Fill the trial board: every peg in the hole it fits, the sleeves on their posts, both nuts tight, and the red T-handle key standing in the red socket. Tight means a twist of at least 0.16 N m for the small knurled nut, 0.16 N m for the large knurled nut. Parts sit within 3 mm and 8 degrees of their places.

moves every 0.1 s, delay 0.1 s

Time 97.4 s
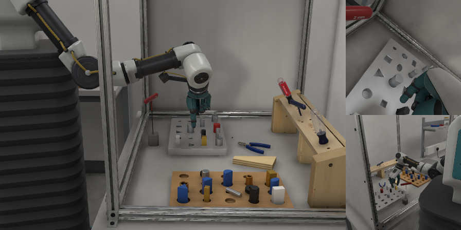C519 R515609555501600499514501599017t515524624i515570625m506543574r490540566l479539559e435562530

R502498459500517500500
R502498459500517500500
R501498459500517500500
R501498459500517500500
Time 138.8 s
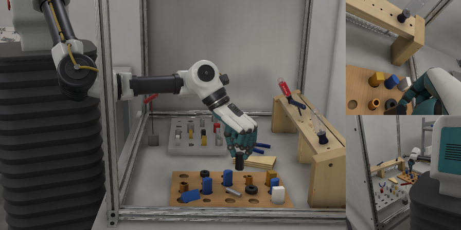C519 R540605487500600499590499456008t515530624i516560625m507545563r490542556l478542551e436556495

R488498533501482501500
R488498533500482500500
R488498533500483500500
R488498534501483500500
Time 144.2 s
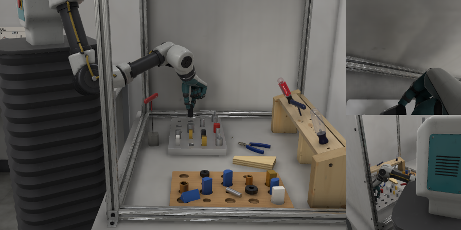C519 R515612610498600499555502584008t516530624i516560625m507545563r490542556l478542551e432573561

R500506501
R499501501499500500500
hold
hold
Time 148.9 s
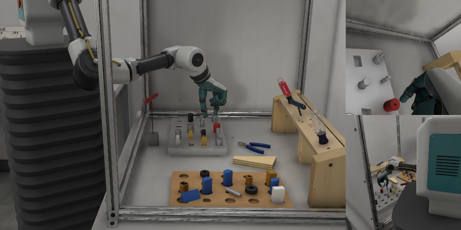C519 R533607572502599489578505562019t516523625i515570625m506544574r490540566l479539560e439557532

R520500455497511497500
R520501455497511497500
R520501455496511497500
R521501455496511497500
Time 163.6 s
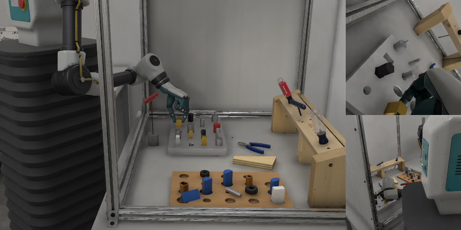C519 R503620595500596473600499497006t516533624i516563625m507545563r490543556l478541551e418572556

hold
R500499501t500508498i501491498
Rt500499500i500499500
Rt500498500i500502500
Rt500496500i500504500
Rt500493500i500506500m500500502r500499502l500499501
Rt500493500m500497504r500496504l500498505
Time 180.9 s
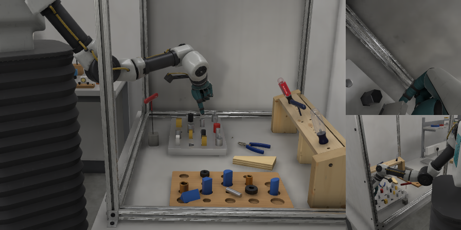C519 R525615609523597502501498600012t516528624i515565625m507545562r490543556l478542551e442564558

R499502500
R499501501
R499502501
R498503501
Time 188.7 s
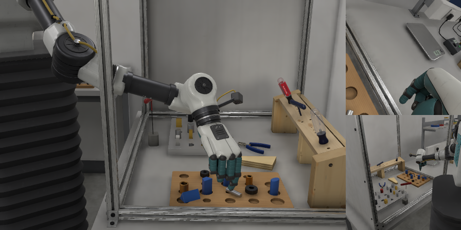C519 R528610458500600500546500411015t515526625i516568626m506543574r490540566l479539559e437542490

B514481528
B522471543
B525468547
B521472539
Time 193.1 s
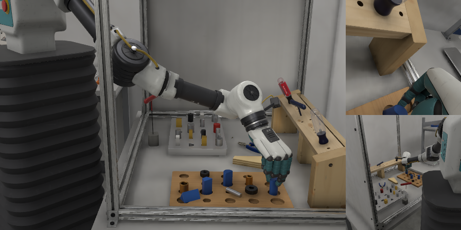C519 R562619476500600500559500419003t515533624i516559625m506544571r490540564l479539557e468548502

Rt501507498i500492498m500500497r500500497
Rm500500497r500500497l500500498
R499496501m500500497r500501497l500500498
R499490501m500500497l500501498
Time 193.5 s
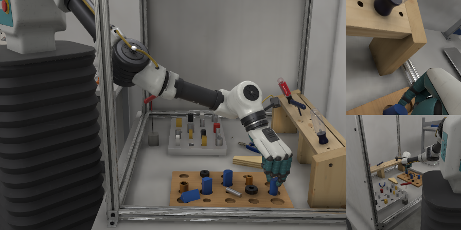C519 R562619476500600500559500419004t515533624i516559626m506544568r490540560l479539554e468548502

R499482500
R499473500
R498468502r499502499l500501500
R494470511500498500500t501509498
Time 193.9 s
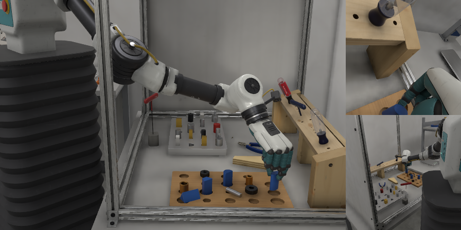C519 R562611476500600500559500419004t515533624i516559626m506544566r490541559l479541553e467542494

R489476520500495500500t501510497i501490497m500501499l500501499
R484486530500492500500t502512497i502489497m500501498r500501499
R480493537500491501500t501513496i502487496r500501498l500500499
R478498543501490501500t502514496i503486495m500500498l500500499
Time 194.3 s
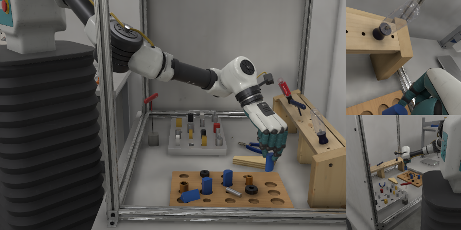C519 R557604485500600499565499424004t515533624i516559626m506545564r490543557l479542552e463533484

R478499545501489500500t502515495i503484494
R477499547500488500500
R477499546500489501500
R477499546501489501500
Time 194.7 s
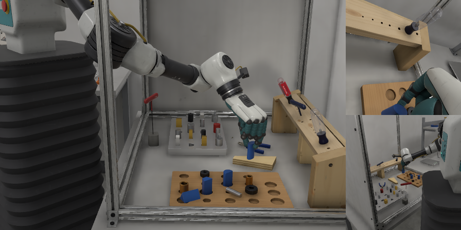C519 R548604504500600499576499436003t515533624i517559626m506545563r490543556l478542551e459534482

R477498547501488500500
R477498547500488500500t501511497i501489496
R477499546500489500500t501509498i500491497
R477499547500489501500t501508498i500492498
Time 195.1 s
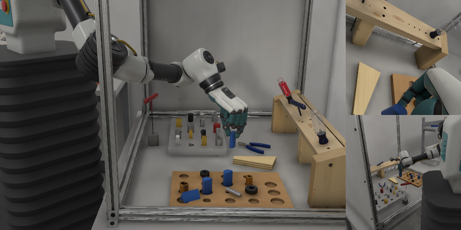C519 R539604523500600500586500449004t515533624i516559626m506545563r490543556l478542551e452547487

R477499547500488500500t501508498i501493498m500500501
R478499547500488500500r500500501l500500501
R477499547500488500500m500500502
R477499547500489500500r500499501
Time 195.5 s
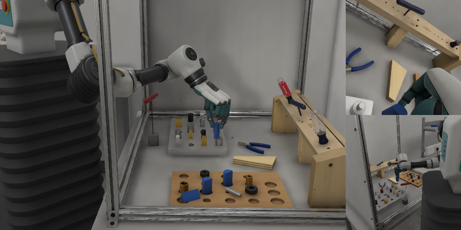C519 R530604543500600500593500464004t515533625i516559626m506545564r490543557l478542551e442564503

R478500545501489500500
R481500539500491500500
R484500532500492500500
R489499523500494501500
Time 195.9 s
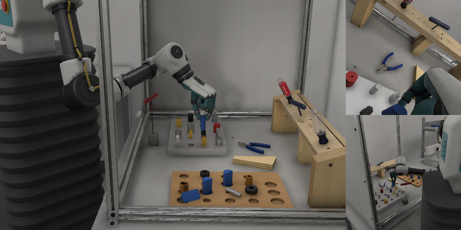C519 R521604560500600499598500478004t515533625i516559626m506545565r490542557l478542552e432574521

R492499516500496500500
R496499509501498500500
hold
hold
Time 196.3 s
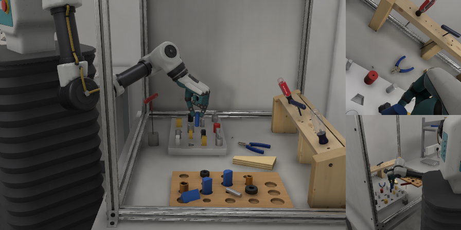C519 R518604566500600500599500483004t515533625i516559626m506545565r490542557l478542552e430575526

hold
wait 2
R499500501
hold
R500500501
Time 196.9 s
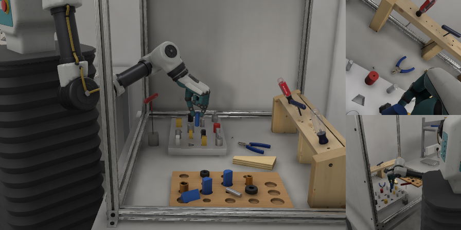C519 R518604566500600500599500483004t515533625i516559626m506545565r490542557l478542552e429575526

R500499501
hold
hold
B502503505
B505514519
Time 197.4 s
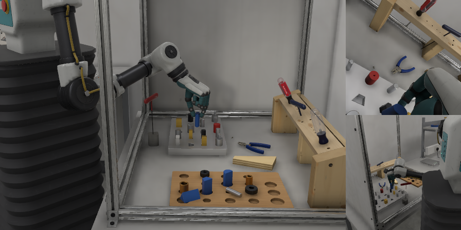C519 R519604566500600500599500483004t515533625i516559626m506545565r490542557l478542552e430575527

B508526535
B509531543
B508527538
B505516522
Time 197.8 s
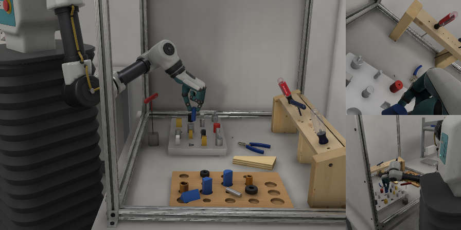C519 R514604590500600500600500493004t515533625i516559626m506545565r490542557l478542552e430575543

hold
hold
Rt502508498l501499501
hold
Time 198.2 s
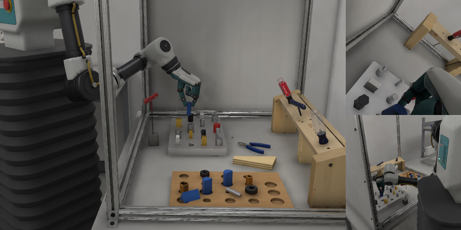C519 R514604594500600500600500496004t515533625i516559626m506545565r490542557l478542552e431575543

hold
Rt501508498
hold
hold
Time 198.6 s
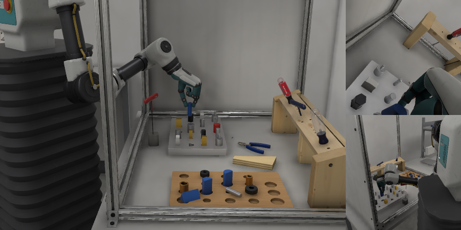C519 R513604595500600500600500496004t516533625i516559626m506545565r490542558l479541553e430575544

hold
hold
R501505500500498499500
R502511499499496499500
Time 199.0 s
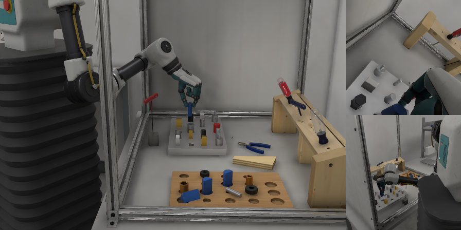C519 R514604594500600501600500496004t516533625i516559626m506545565r490542558l479541553e430575543

R501515499499497499500
R500515500
R499514501
R499511501
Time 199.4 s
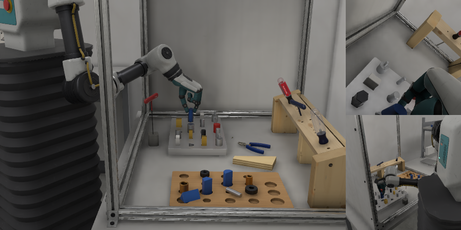C519 R514611594501600500600499499004t516533625i516559626m506545565r490542558l479541553e429575542

R500506501
hold
Rt500507498i501492497
hold
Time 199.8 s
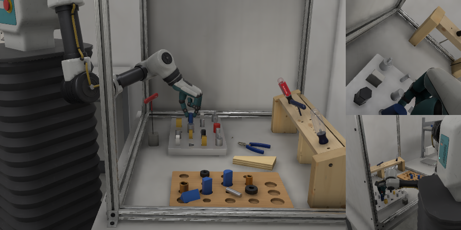C519 R514614594501600500600499499004t516533625i516559626m506545565r490542558l479541553e428575542

hold
hold
R499499501
R499500502500501501500
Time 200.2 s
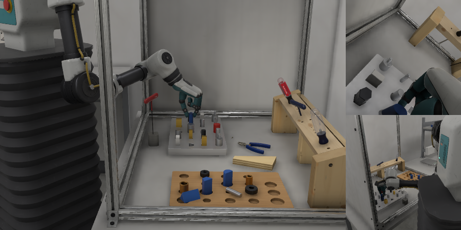C519 R515614594501600500600499499004t516533625i516559626m506545565r490542558l479541553e428575542

R499502502
R499503502
R499504501
R499503501
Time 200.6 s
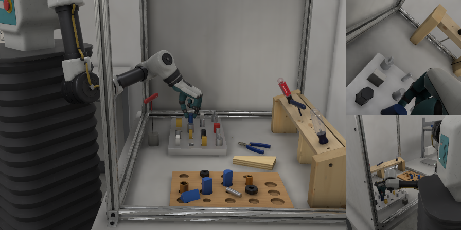C519 R514615594500600500600500499004t516533625i516559626m506545565r490542558l479541553e428575543

R499504500
R499506500
R500507501
R500506501
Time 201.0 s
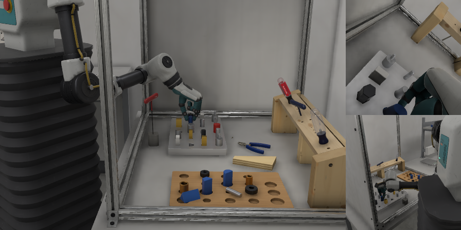C519 R514618594500600500600500498004t516533625i516559626m506545565r490542558l479541553e427575544

R500503501
hold
R499499501
Rt499508498i501493498
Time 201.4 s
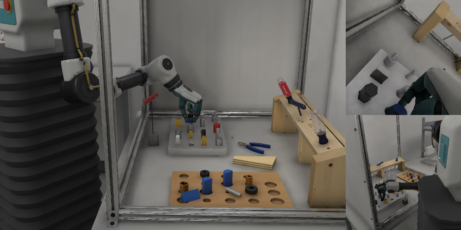C519 R514619594500600500600500498004t516533625i516559626m506545565r490542558l479541553e427576544

Rt500506499i501494499
Rt500502500i500498500
Rt501499500i500501500
Rt501497500i500503500
Rt500495499i499504499
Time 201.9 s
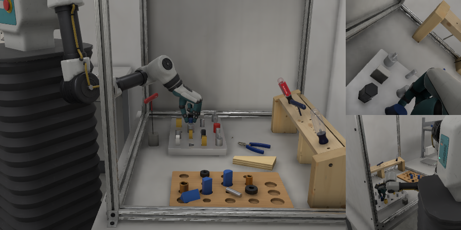C519 R514619594500600500600500499006t516532625i516560626m506545565r490542558l479541553e427576544

Rt500496500
Rt500498500i500503500m500500502r500500502l500500502
Ri500502500l500499504
Rt499501500i500501500m500498505r500499506
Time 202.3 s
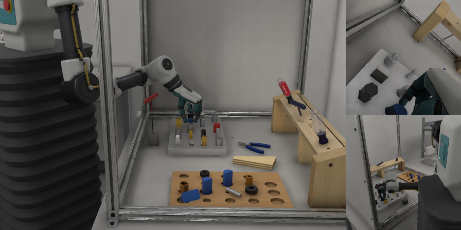C519 R514619594500600500600500499012t516528625i515564626m506545566r490542559l478541554e427576544

Rm500498505l500500503
Rm500500503r500499504l500500502
Rm500500502r500499503
Rm500500502r500500502l500500501
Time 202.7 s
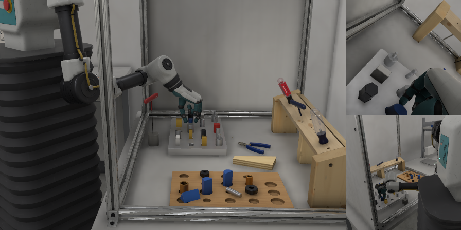C519 R514619594500600500600500499011t515529625i515565625m507543571r490540565l478540558e427576544

R500498501t500499500i500501500m500500502r500500502l501500501
R500492501m500500502
R500484500m500500502
R500475499m500500502l500499501
R502471498499501500500
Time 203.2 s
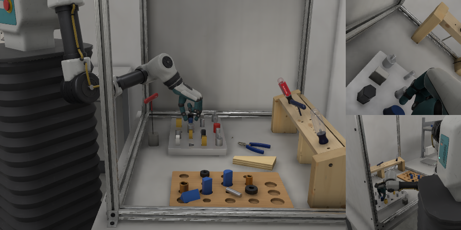C519 R514615594500600500600500499012t515528625i515566625m507543573r490540566l479540559e429575543

R508472492500504500500
R514476484500506500500
R520481476500508500500
R524485471500509500500
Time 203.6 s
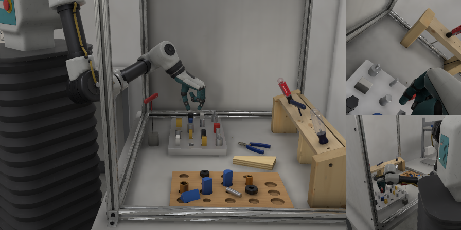C519 R519605589500600500600500492012t515528625i515566625m507543574r490540566l479539559e438572535

R526485468499510500500
R527485468499511500500
R525486470500511500500
R522489473500510501500
